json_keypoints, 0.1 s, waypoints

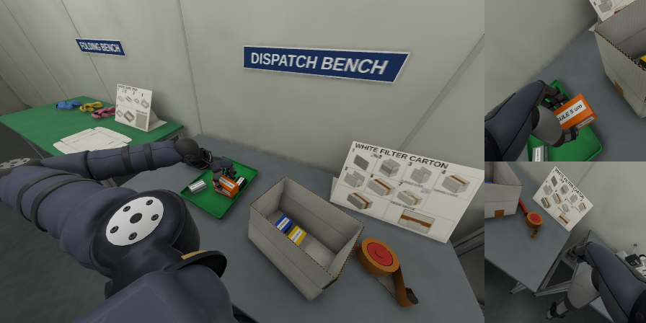R 360 -397 1127, 0 0 -100, 87 50 0, 96, tips 15 -12 123, 21 105 124, 4 107 125, -12 106 121, -28 104 102. L 314 449 953, 2 -10 -99, -98 -18 0, 39, tips 16 -18 124, 21 -72 125, 4 -72 125, -12 -71 122, -27 -70 109. Base. Head 53 39. Camera 102 68 1412, 47 61 -63, 79 -61 0
{"right": {"points": [359.6, -397.4, 1247.1, 309.7, -426.2, 1126.9, 410.3, -368.5, 1127.3], "thumb": [14.8, -11.9, 122.8], "index": [20.7, 105.3, 124.4], "middle": [3.7, 106.5, 125.5], "ring": [-12.3, 106.5, 121.3], "little": [-27.9, 104.2, 102.3]}, "left": {"points": [311.2, 460.5, 1072.2, 284.4, 443.2, 952.8, 342.7, 453.9, 952.8], "thumb": [16.2, -17.7, 124.5], "index": [21.3, -72.1, 125.2], "middle": [3.9, -71.8, 124.7], "ring": [-12.3, -71.0, 121.7], "little": [-27.0, -69.9, 108.9]}, "base": [0.0, 0.0, 0.000], "head": [0.918, 0.686]}

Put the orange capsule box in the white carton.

{"right": {"points": [360.3, -397.5, 1247.2, 309.7, -426.7, 1127.4, 410.1, -368.7, 1126.9], "thumb": [14.8, -12.1, 122.8], "index": [20.6, 105.5, 124.5], "ring": [-12.2, 106.7, 121.3], "little": [-27.9, 104.3, 102.3]}, "left": {"points": [332.8, 415.6, 1120.5, 308.4, 406.0, 1001.2, 353.3, 400.3, 1001.1], "thumb": [15.4, -38.9, 120.4], "index": [21.1, -60.8, 122.5], "middle": [4.0, -66.7, 123.2], "ring": [-12.8, -69.2, 121.9], "little": [-27.5, -69.6, 109.6]}, "base": [0.7, 0.0, 0.000], "head": [0.917, 0.686]}
